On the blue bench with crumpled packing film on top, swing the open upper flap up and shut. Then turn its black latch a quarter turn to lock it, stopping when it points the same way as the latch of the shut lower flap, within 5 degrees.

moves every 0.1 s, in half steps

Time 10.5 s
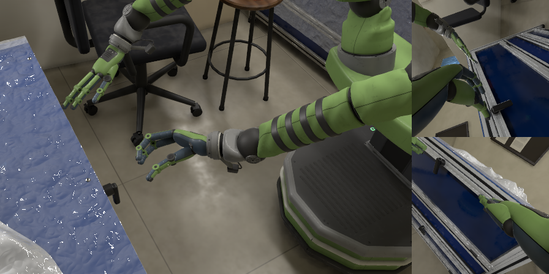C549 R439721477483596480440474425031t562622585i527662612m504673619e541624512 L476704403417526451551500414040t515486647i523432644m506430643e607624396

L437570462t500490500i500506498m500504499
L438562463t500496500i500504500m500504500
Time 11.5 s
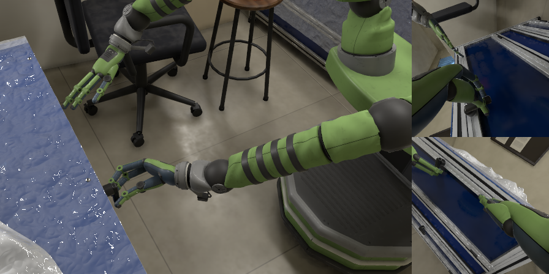C549 R439721477484597480440474425031t562622585i527662612m504673619e541624512 L460718393417526451551500414020t515479647i523443645m506443644e599649395

Lt500497500i500503498m500501499
Rm496505493 Lt500485500i499509496m500503498
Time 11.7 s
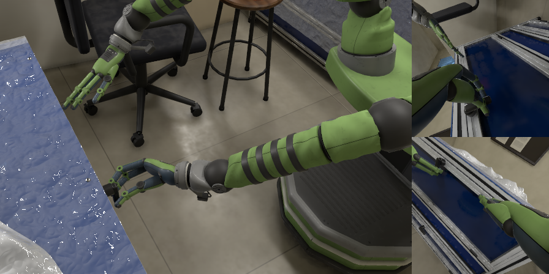C549 R439722477484597480440474425031t562622585i527662612m504674620e541624512 L460718393417526451551500414020t515479647i523443644m506444644e599649395

Rm496506492 L500496500503500501500t501474499i498515494m500506496
Rm496505493 L499496503508500504500t501468498i497517493m500509496
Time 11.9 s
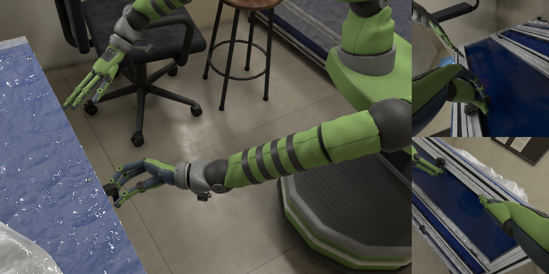C549 R439722477484597480440474424031t562622585i527662612m504674620e541624512 L460718393417526451551500414018t515477647i524444644m506444644e599649395

Rm497504494 L497496505516500510500
Rm497506492 L494496508526500515500e504540480
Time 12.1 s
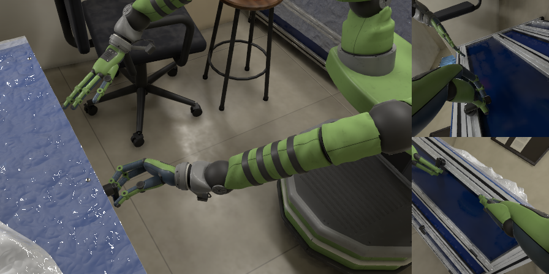C549 R439721477484597480440474424031t562622585i527662612m504674619e541624512 L460718393416526452551504414017t515476647i523445644m506444643e600650394

Rm497506492 L493494511534500521500t502471497e505550477
Rm497505493 L492494513537500524500i497517493e506558479
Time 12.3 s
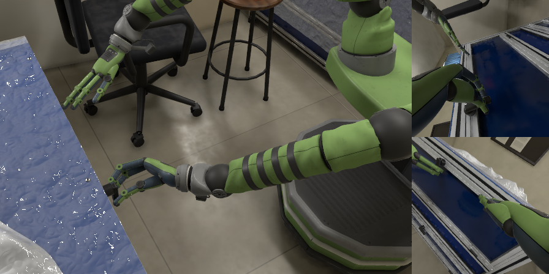C549 R439721477484597480440474425031t562622585i527662612m504674619e541624512 L460718394415526454550515415017t515476647i523445644m506444644e600654392

L492492513540500525500
L492492513540500525500
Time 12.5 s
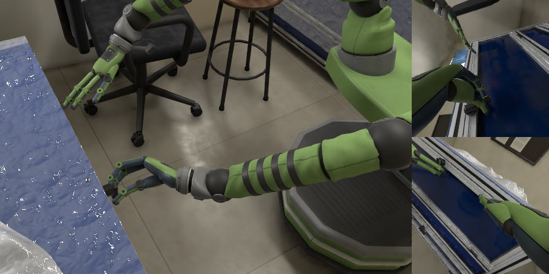C549 R439721477484597480440474425031t562622585i527662612m504674619e541624512 L459718395413525457549528417017t515476647i523445644m506444644e601658390

Rm497505493 L492490513542500524500
L492488513542500524500
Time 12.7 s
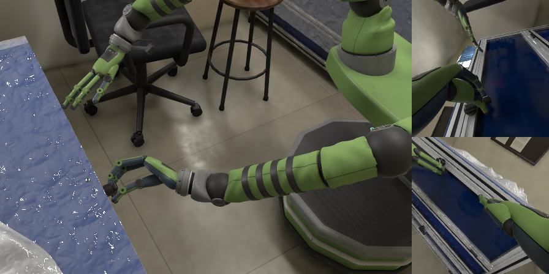C549 R439721477484597480440474425031t562622585i527662612m504674618e541624512 L459717397411524460546542422017t515476647i523445644m506444644e601663389

Rm497504494 L492488513542500524500
Rm497505494 L494488513540500525500
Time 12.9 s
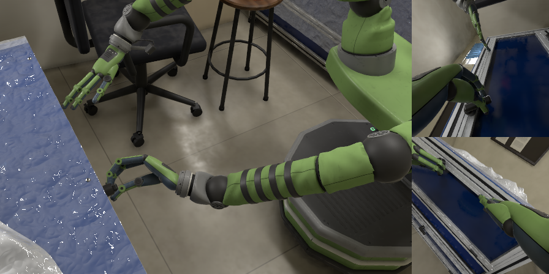C549 R439721477484597480440474425031t562622585i527662612m504674618e541624512 L458717398410522463543555428017t515476647i523445644m506444644e601668390

Rm497506493 L494486513540500525500
L493486511540500525500
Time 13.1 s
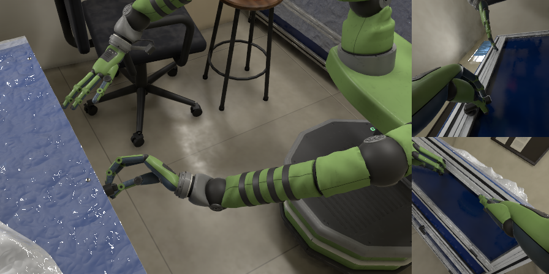C549 R439721477484597480440474424031t562622585i527662612m504674618e541624512 L457716398408520466538566435017t515476647i523445644m506444644e601672391

Rm497505494 L493484511542500524500
Rm497504496 L495484510542500524500
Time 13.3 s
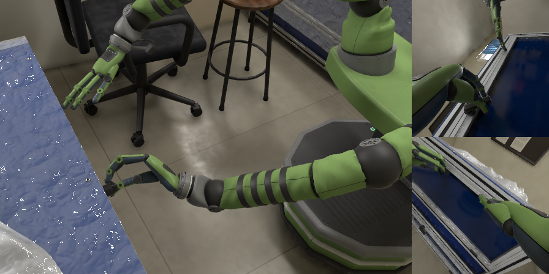C549 R439722477484597480440474424031t562622585i527662612m504674618e541624512 L457715399407517468533576444017t515476647i523445644m506444643e600677392

L495482510542500524500
L495482510542500524500
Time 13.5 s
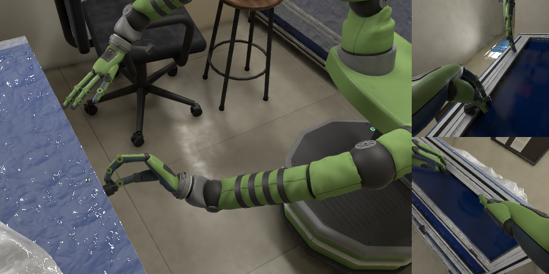C549 R439721477483597480440474424031t562622585i527662612m504674619e541624512 L456714400406514470527584454017t514476647i523445644m506444644e600681395

L495480510540500525500
Rm497505494 L494480508540500525500t504471498
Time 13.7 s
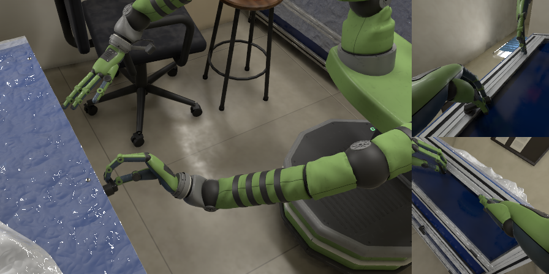C549 R439721477483596480440474425031t562622585i527662612m504674619e541624512 L456713401405511471521591465017t514476647i523445644m506444643e599685399

L496480508539500523500
Rm497506492 L496478506541500522500
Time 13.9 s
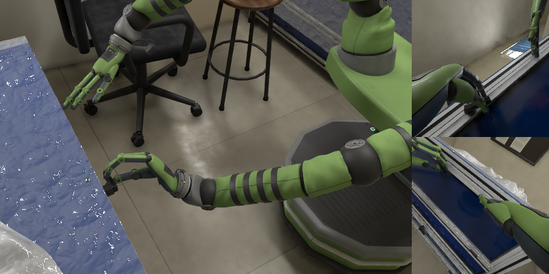C549 R439721477483596480440474425031t562622585i527662612m504674620e541624512 L456711401404507473514596476017t515476647i523445644m506444643e598690403

Rm497505493 L496478506541498522500
Rm497506492 L497480505539498523500
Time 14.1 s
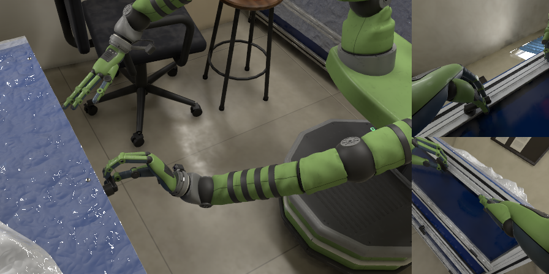C549 R439721477484597480440474425031t562622585i527662612m504674619e541624512 L456710401404504473507599488017t515476647i523445644m506444643e597693409

Rm497505493 L499480504531498519500
Rm498505493 L501484504518500511500e497542589
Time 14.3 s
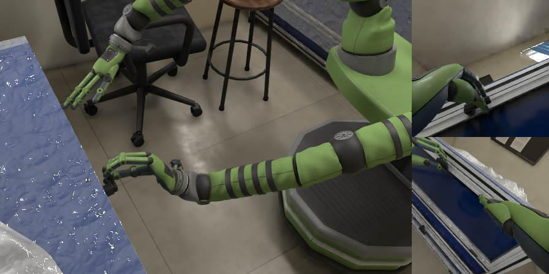C549 R439721477484597480440474425031t562622585i527662612m504674619e541624512 L455709401404500473501600498017t515476647i523445644m506444643e597698419

Rm497506491 L501486502t502471497e500520551
Rm497505492 Le499508521
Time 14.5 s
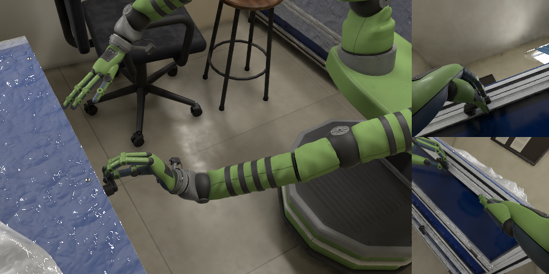C549 R439721477483596480440474425031t562622585i527662612m504674619e541624512 L456709401404499473499600502017t515476647i523445644m506444643e597701424

hold
Rm497504494
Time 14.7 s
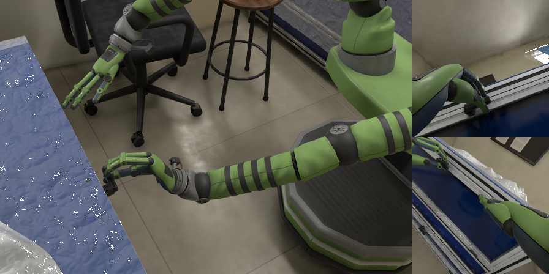C549 R439721477484597480440474425031t562622585i527662612m504674617e541624512 L455709401404499473499600502017t514476647i523445644m506444643e597701425

Rm497505493
Rm497506492
Rm497505495 L500486506503500501500t501485500i498509497m500504498
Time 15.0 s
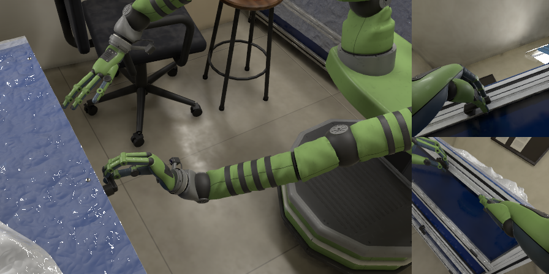C549 R439722477484597480440474424031t562622585i527662612m504674617e541624512 L455709401404499473499600502017t514477647i523445644m506444643e597701425

Rm497507492 L502482506508500504500t501500500i500501500m500501500
Rm497506493 L503484503509500503500t500501500i500499500m500499500e495500516
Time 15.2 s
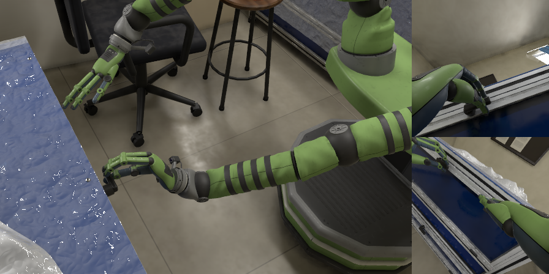C549 R439722477484597480440474424031t562622585i527662612m504675617e541624512 L455708402404499473498600504020t513480647i523445644m507444644e597701425

Rm497503496 Lt501501500i500498500m500498500e496500514
Rm497503497 Lt501499500i500496500m500497500
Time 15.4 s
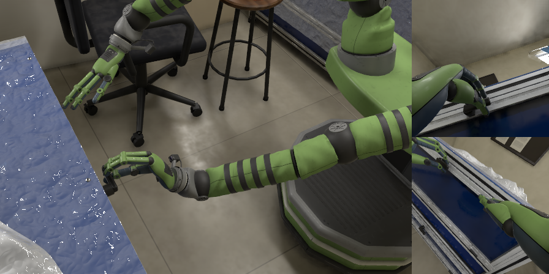C549 R439721477484596480440474425031t562622585i527662612m505674618e541624512 L455708402404499473497600506023t513481646i523444644m507443643e597701427

Rm497503497 Lt501500500i500496500m500496500
Rm497503497 Lt502504500i500491500m500492500
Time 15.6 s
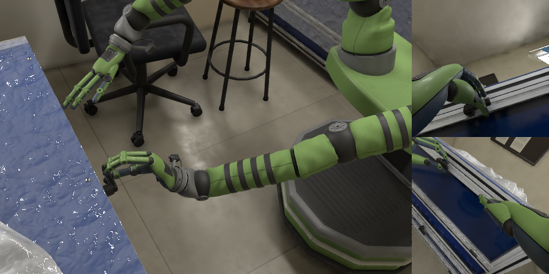C549 R439721477483596479440473425031t562622585i527662612m504674619e541624512 L455708402404499473497600506026t513482646i523441644m507440643e597701427

Rm497504496 Lt502505500
hold
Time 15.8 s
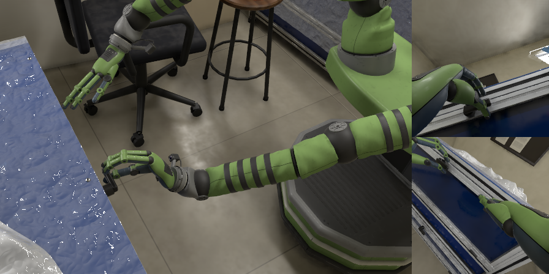C549 R439721477483596479440473425031t562622585i527662612m504674620e541624512 L455707402404499473497600506036t515486646i523435644m507435643e597701427

R504496501 L505494503501498502500t501505500i500496500m500496500e500490481
R510494505m496502496 L508496506501490502500t501511499i500491500m500491500e500490481
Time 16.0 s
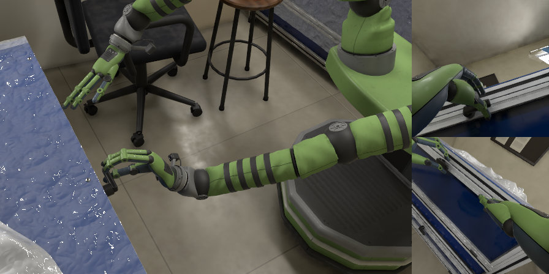C549 R439721477483596479440473425031t562622585i527662612m504674619e541624512 L455707402404498472497600506040t515488646i523433644m507433643e596701427

R521492512m497501497 L511500509500484500500t501517498i500487500m500486500e498488480
R533490523m498502496 L516498512501480497500t500514498i500485500m500485500
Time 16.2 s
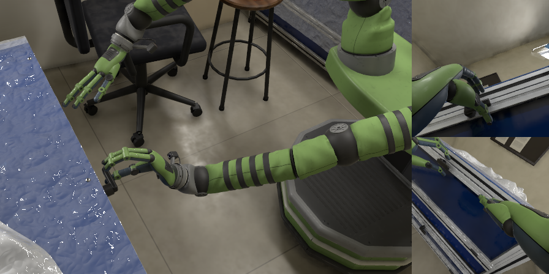C549 R441721478484597480439474425032t562622585i527662612m501675617e542622512 L456708403406499467496600506060t516499645i523424644m507424644e596700425

R543490530m502500500 L521494514501482497500t499506499
R552490536m503499502 L531492517503484495500
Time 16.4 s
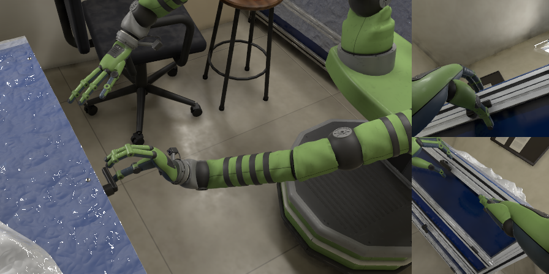C549 R444720481483596480439474425032t562622585i527662612m502676616e543619514 L458707403408500462497600506070t515503645i523418644m507417644e596697419

R558488542 L542492524503486495500
R564486547 L552490531502486493500
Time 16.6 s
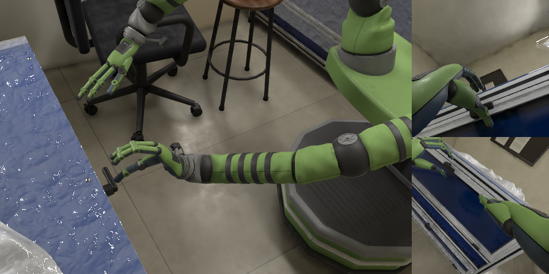C549 R449719485483597480439474425031t562622585i527662612m504675618e545614516 L461707406409502458499600507070t515502645i523417644m507417644e597694412

R564486547m500499501 L565488540503488491500
R561488545e524460522 L576484545505490488500
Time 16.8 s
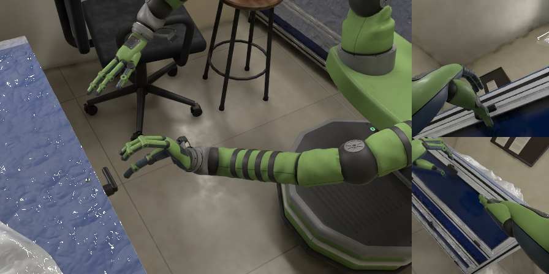C549 R455718489483596480439474425031t562622585i527662612m504674618e547609519 L467706409411505454501600508070t515502645i523417644m507417644e598692405

R550490536 L575480543507494489500
R536492526 L567480537506496492500
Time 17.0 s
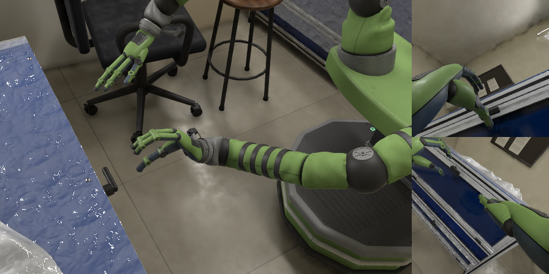C549 R459718493483596480439474425031t562622585i527662612m504674619e549606521 L474705413412509453505599510070t515502645i523417644m507417644e600689398

R521494514 L549484528504498494500
L533488519
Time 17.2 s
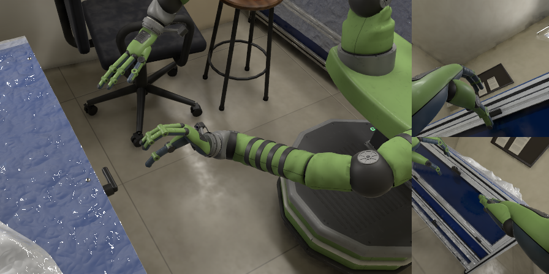C549 R460718494483597480439474425031t562622585i527662612m504674619e550605522 L478704415413511452506599512070t515502645i523417644m507417644e602687394

L518492509501500497500
hold
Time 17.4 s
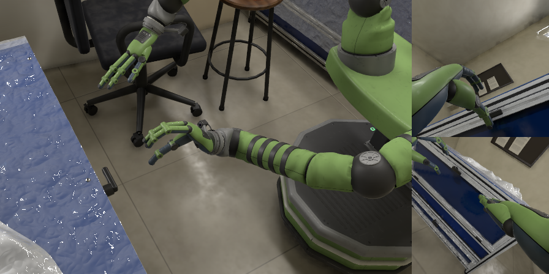C549 R460718494484597480439474425031t562622585i527662612m504674619e550605522 L479704416413512452507599512070t515502645i523417644m507417644e602687393

hold
hold
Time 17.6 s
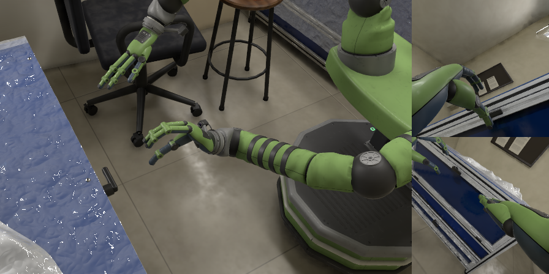C549 R460718494484597480439474425031t562622585i527662612m504674619e550605522 L479704416413512452507599512070t515502645i523417644m507417644e602686393

hold
hold
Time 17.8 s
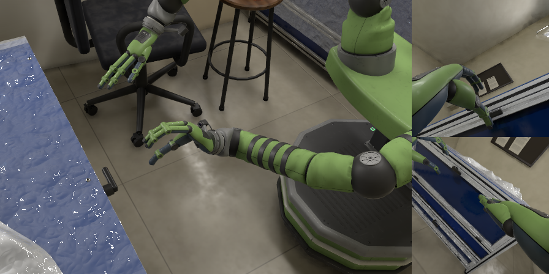C549 R460718494484597480439474425031t562622585i527662612m504674619e550605522 L479704416413512452507599512070t515502645i523417644m507417644e602686393

hold
hold
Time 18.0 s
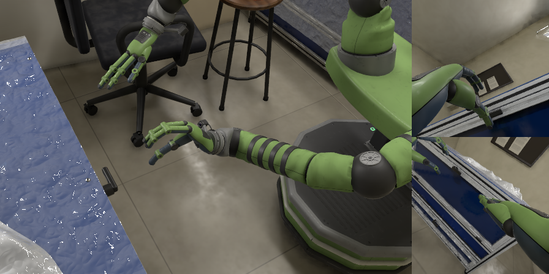C549 R460718494484597480439474425031t562622585i527662612m504674619e550605522 L479704416413512452507599512070t515502645i523417644m507417644e602686393

hold
hold
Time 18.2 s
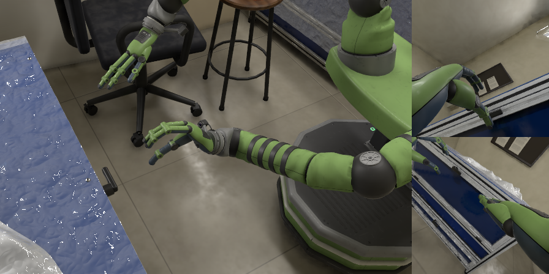C549 R460718494484597480439474425031t562622585i527662612m504674619e550605522 L479704416413512452507599512070t515502645i523417644m507417644e602686393

done
